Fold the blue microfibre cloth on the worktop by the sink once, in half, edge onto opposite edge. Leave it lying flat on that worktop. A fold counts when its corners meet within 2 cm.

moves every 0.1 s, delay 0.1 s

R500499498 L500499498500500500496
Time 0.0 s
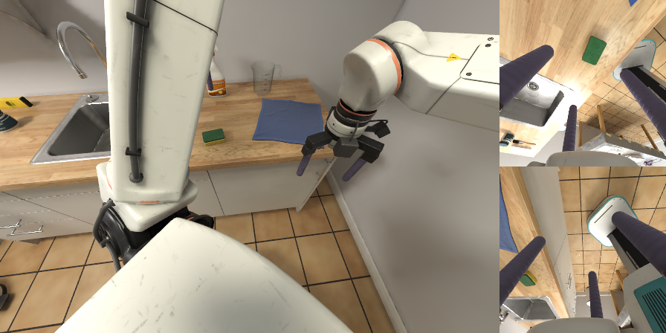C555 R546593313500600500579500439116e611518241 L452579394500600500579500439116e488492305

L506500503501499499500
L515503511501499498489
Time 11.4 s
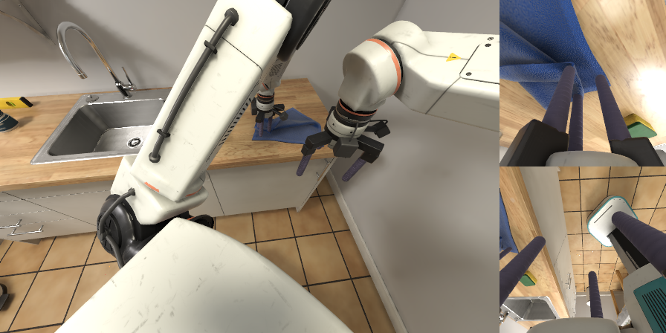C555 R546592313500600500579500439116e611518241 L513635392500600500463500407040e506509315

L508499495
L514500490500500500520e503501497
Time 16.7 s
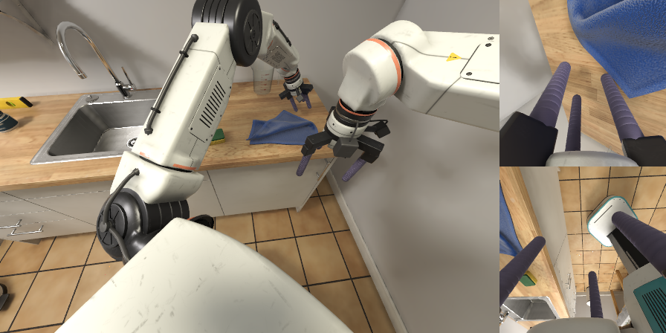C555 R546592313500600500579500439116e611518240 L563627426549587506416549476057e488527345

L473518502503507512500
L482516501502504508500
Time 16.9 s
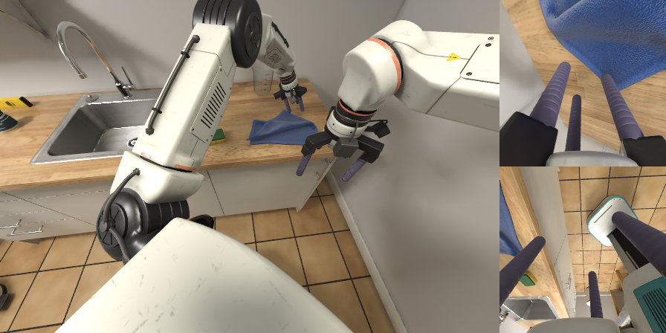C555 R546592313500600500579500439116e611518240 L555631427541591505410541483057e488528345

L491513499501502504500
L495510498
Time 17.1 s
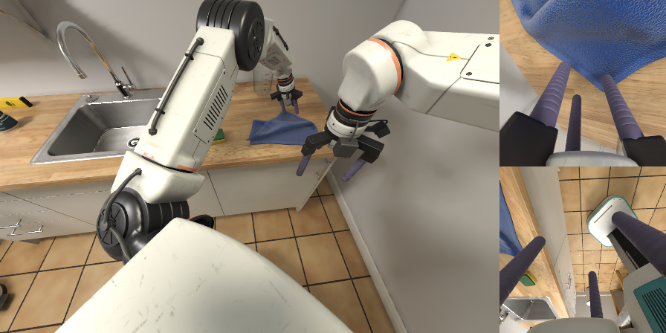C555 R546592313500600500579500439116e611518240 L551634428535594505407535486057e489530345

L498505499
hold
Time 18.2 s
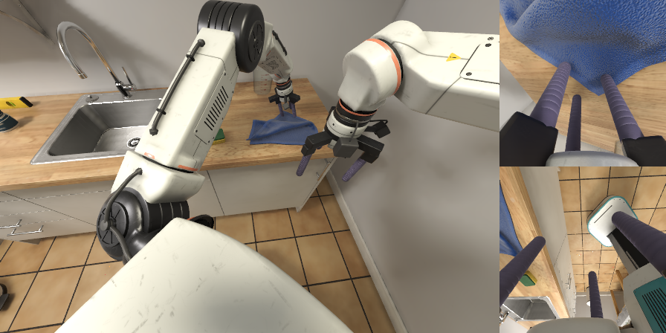C555 R546592313500600500579500439116e611518241 L550638427534594505407534487057e489530346

L498503493
L498503493500500500466
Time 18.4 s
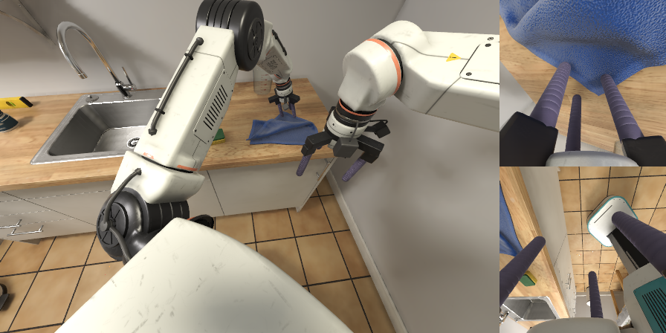C555 R546592313500600500579500439116e611518241 L549638426534594505407534487057e489529346

L498503494
L499501494500500500492
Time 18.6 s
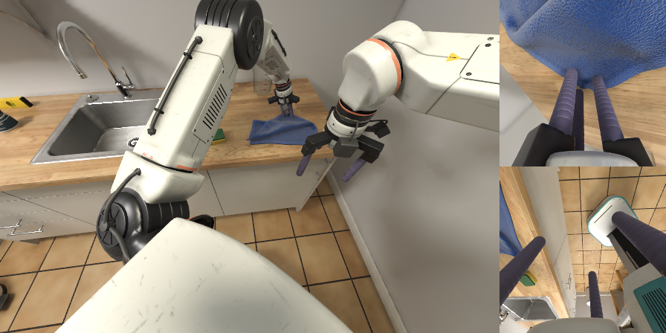C555 R546592313500600500579500439116e611518241 L549638425534594505407534487023e489528345

L498502493
L498501494500500500493
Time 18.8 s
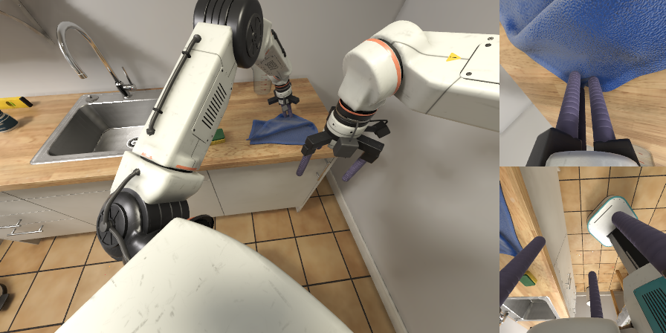C555 R546592313500600500579500439116e611518241 L548638424534594505407534487015e488527345

L498502494
L499503496499500500495
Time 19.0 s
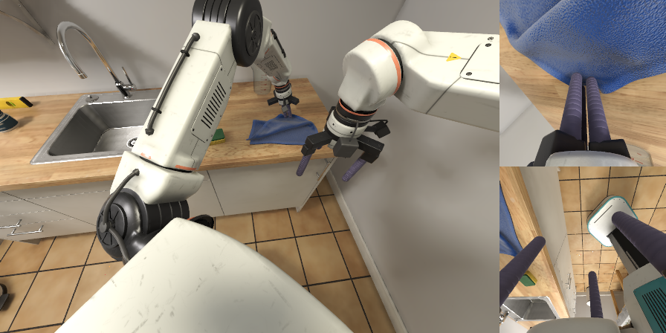C555 R546592313500600500579500439116e611518241 L548638423534594505407534487009e488527344

L500503497499500501495
L500503497500500501495
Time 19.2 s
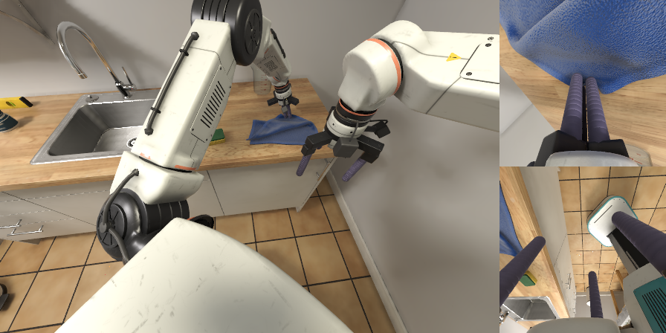C555 R546592313500600500579500439116e611518241 L548639423534594505407535487009e488526345

hold
hold
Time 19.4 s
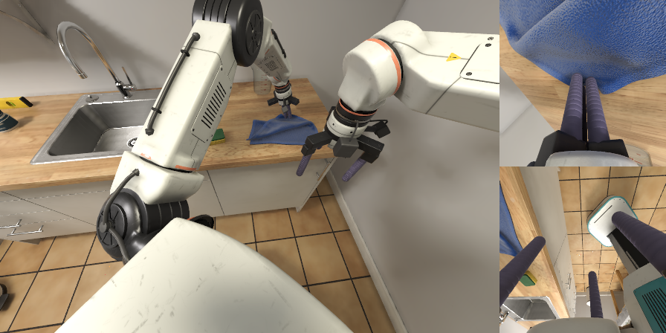C555 R546592313500600500579500439116e611518241 L548639423534594505407534487009e489526344

hold
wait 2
L501493495499498501500
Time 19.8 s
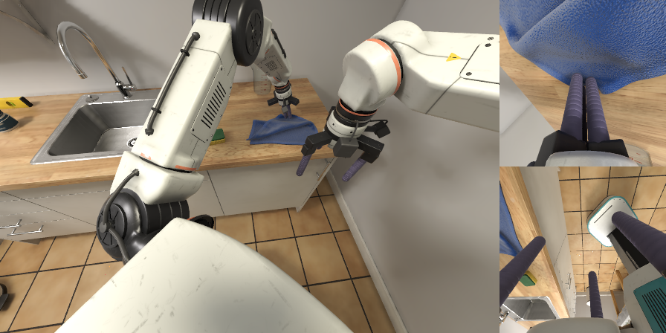C555 R546592313500600500579500439116e611518241 L548639423534594505407534487009e488526344

L503483491498496502500
L507472486498492504500
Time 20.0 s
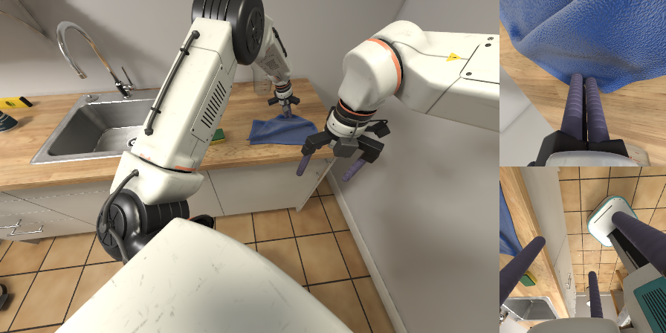C555 R546593313500600500579500439116e611518240 L548637421533594505407533485009e489525343

L511466480497489506500
L516467472496487508500
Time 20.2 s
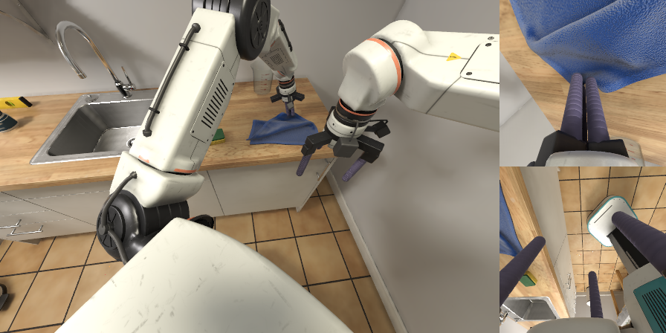C555 R546592313500600500579500439116e611518240 L550630418529595506407530478009e491521339

L520472467496487508500e531489469
L522483465496487508500e532495470
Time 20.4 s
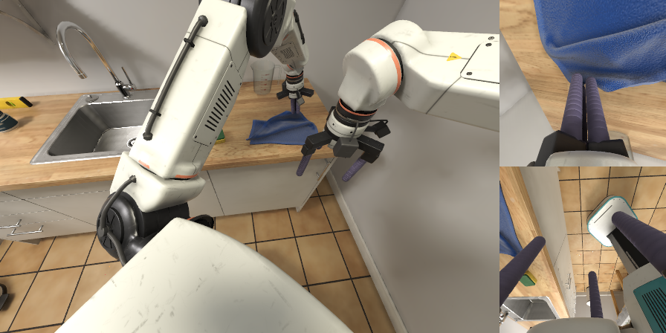C555 R546592313500600500579500439116e611518241 L554624412523597505408523467009e496517333

L521494464496488507500e529501474
L518502469497490505500
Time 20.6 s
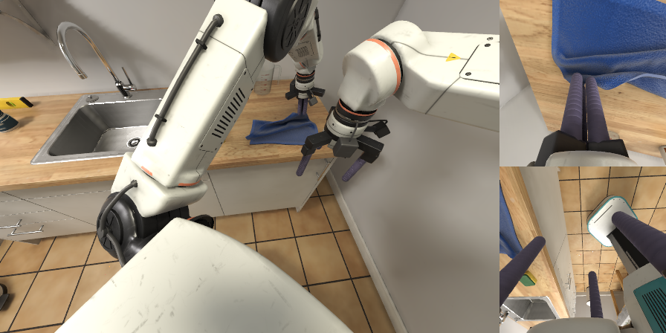C555 R546592313500600500579500439116e611518241 L558621405517598505411517458009e502515326

L513504477498492504500
L506503487
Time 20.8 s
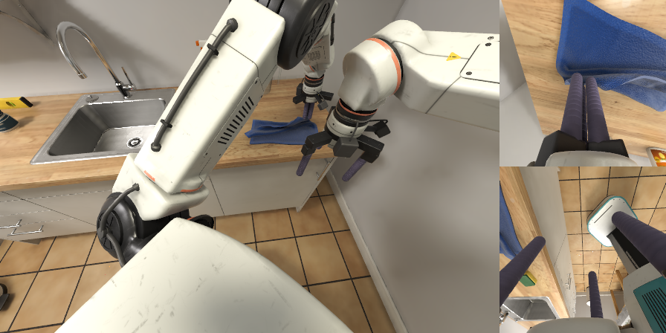C555 R546592313500600500579500439116e611518241 L562622399513599504414513451009e507515320

L501501495
hold
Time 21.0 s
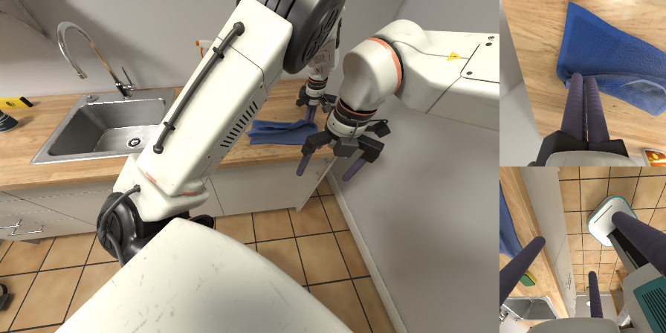C555 R546592313500600500579500439116e611518241 L563623397511599504415512449009e510515318

hold
hold
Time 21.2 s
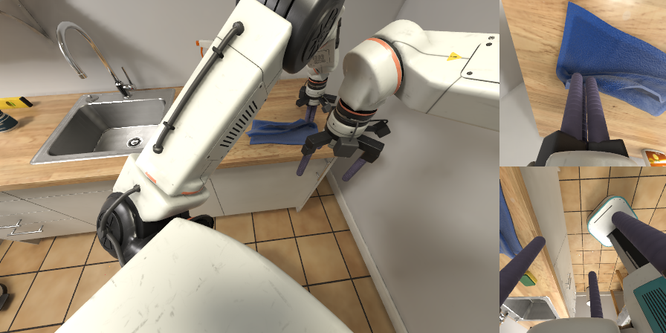C555 R546592313500600500579500439116e611518241 L563623397512599503415512449009e510515318

hold
hold
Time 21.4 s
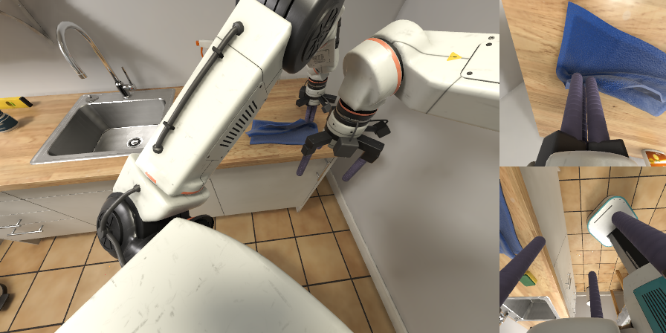C555 R546592313500600500579500439116e611518241 L563623397512599503415512449009e510515318

hold
L500499498500499501500
L504502492499497502500
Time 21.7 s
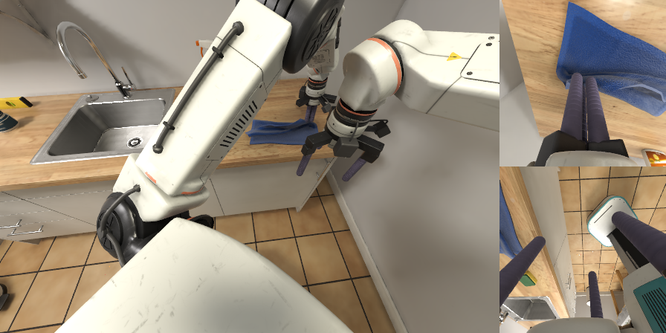C555 R546592313500600500579500439116e611518241 L563623397512599503415512449009e510515318

L508507485499495503500e509507498
L510513481498493505500e509510501
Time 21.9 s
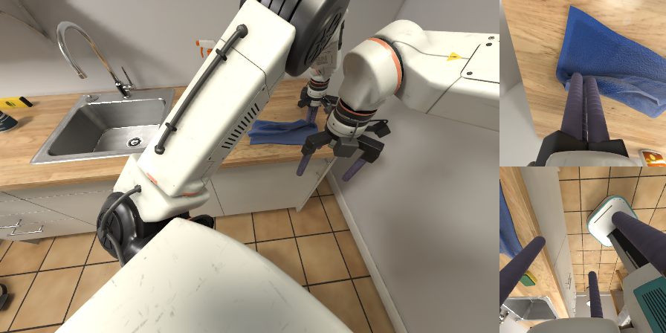C555 R546592313500600500579500439116e611518240 L565624394510599503416510447009e511516318

L509516481498492506500e508513505
L507515485498493505500e506513506
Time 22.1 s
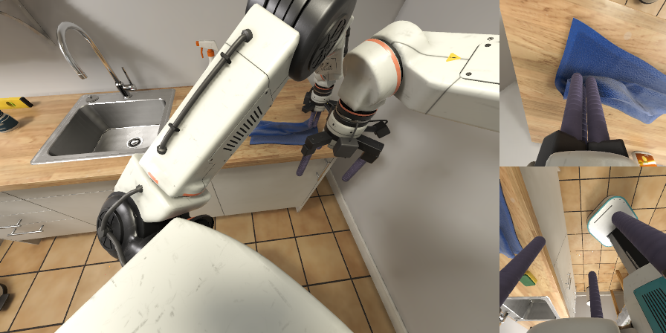C555 R546593313500600500579500439116e611518241 L567627391505600502419505442009e513517317

L504511491499494503500e505511506
L501506495
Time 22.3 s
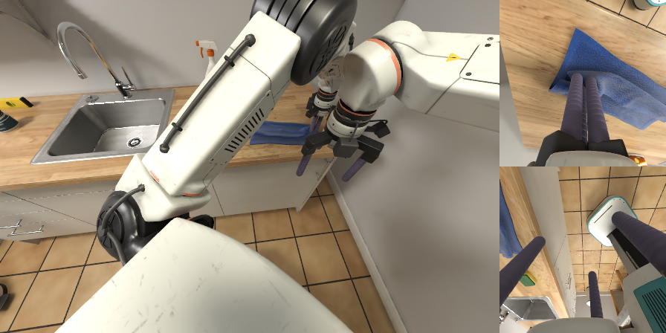C555 R546593313500600500579500439116e611518241 L568630388502600501422502438009e514519318

hold
hold
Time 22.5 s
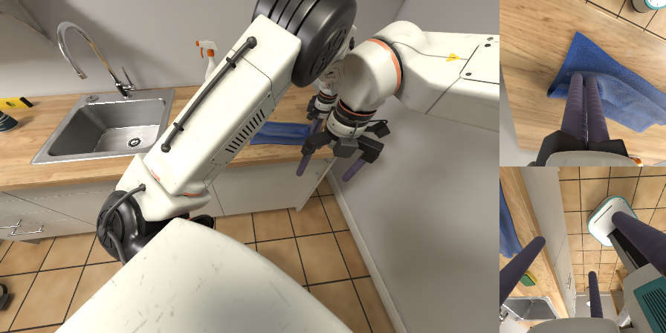C555 R546593313500600500579500439116e611518241 L569632387501600501423501436009e514520318

hold
hold
L499498500
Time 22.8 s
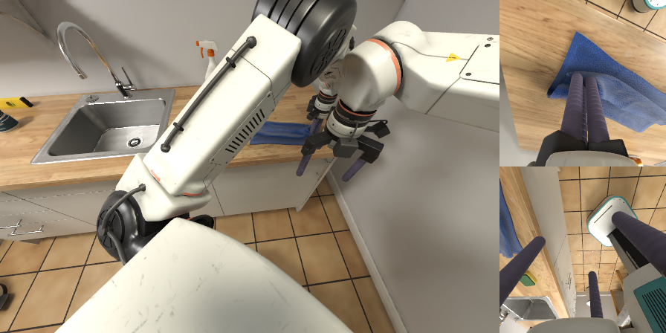C555 R546593313500600500579500439116e611518241 L569632387501600501423501436009e514520318

L500493502
L501488504
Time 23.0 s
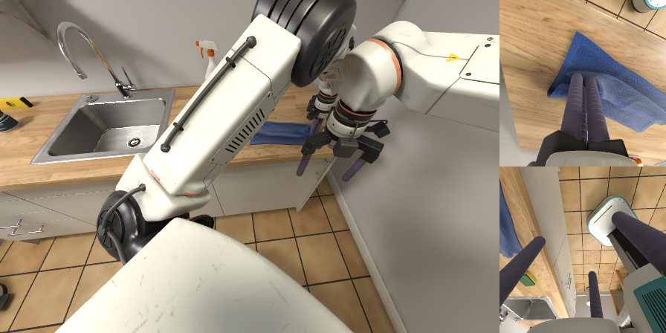C555 R546593313500600500579500439116e611518241 L569631387501600501423501436009e514520318

L503485507
L505484508
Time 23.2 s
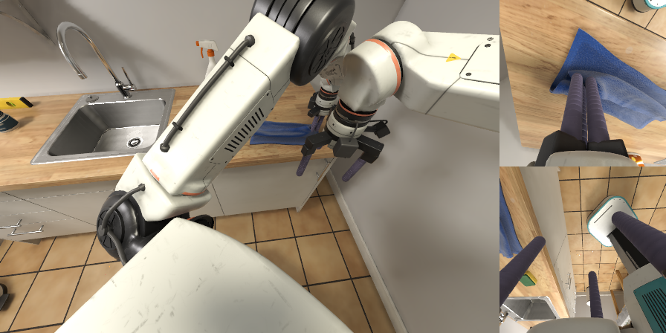C555 R546593313500600500579500439116e611518241 L569628389501600501423501436009e514520319

L505487507
L504492504
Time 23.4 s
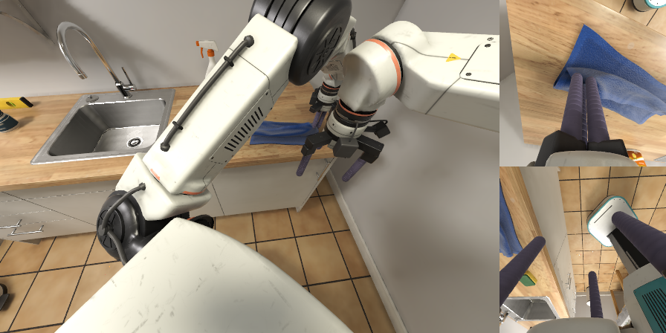C555 R546593313500600500579500439116e611518241 L571625391501600501423501436009e513520320

L502496501
hold
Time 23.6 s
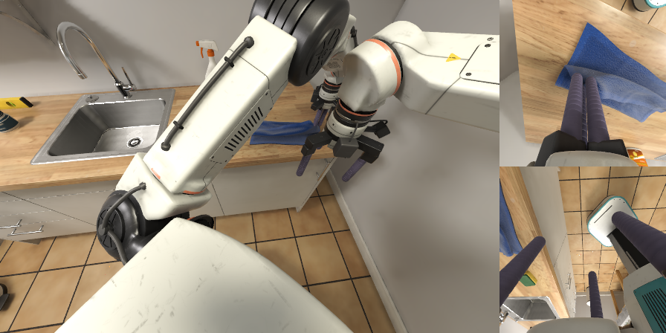C555 R546593313500600500579500439116e611518241 L571624392501600501423501436009e513521320

hold
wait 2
L499500498
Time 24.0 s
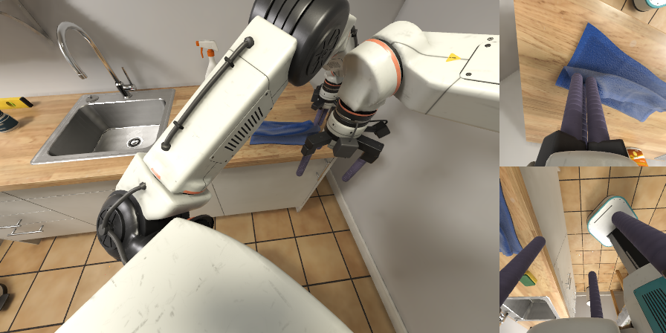C555 R546593313500600500579500439116e611518241 L572624392501600501423501436009e513521320

L499505491500499500500
L499511484
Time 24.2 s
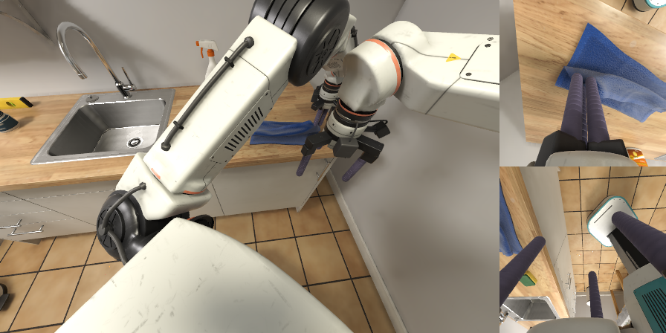C555 R546593313500600500579500439116e611518241 L571624391501600501423501436009e513521320

L499517481500499501500e503503499
L500521482e502506503
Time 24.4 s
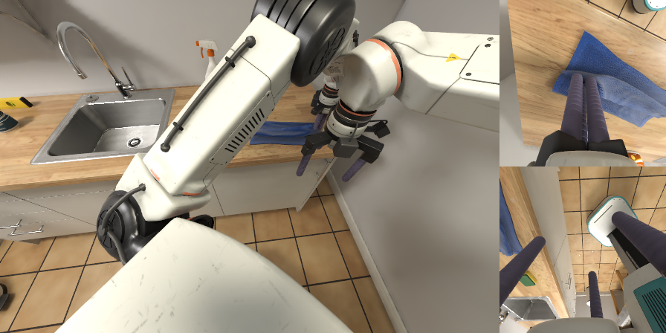C555 R546593313500600500579500439116e611518241 L571628387501600501424501436009e514520318

L499519488499499501500e502508505
L499513493499499500531e501507506
